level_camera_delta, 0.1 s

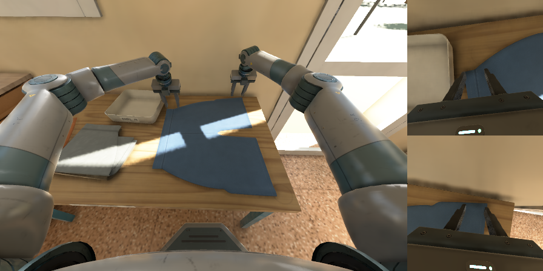R 212 475 762, 1 95 33, 100 -1 0, 56. L -180 476 649, 0 97 26, 100 0 0, 56. Base. Head 0 49. Camera 526, 0 76 66, 100 0 0

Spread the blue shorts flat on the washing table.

R499502500 L500502500 B500500500
